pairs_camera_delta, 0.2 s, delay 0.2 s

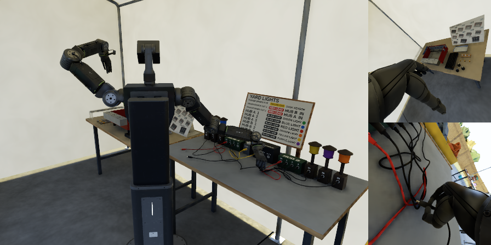R 476 294 1555, -19 96 20, 38 26 -89, 2, tips 15 29 90, 15 49 92, 5 37 53, -8 35 47, -18 35 42. L -529 -359 1736, 0 96 28, 8 28 -96, 81, tips 13 10 103, 18 -89 104, 3 -90 105, -11 -90 102, -24 -88 86. Base. Camera 1570, 0 -96 -28

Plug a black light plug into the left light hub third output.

R: position x=-7 y=-7 z=-5 rotation rx=-0.1 ry=+0.0 rz=+0.1 grip=-2 thumb thumb_x=+0 thumb_y=+7 thumb_z=-3 index index_x=+1 index_y=-7 index_z=-3 middle middle_x=+0 middle_y=+0 middle_z=+0 ring ring_x=+0 ring_y=+0 ring_z=+0 little little_x=+0 little_y=+0 little_z=+0 | L: position x=+0 y=+0 z=+0 rotation rx=+0.0 ry=+0.0 rz=-0.1 | base forward=+0 left=+0 turn_left=+0.0
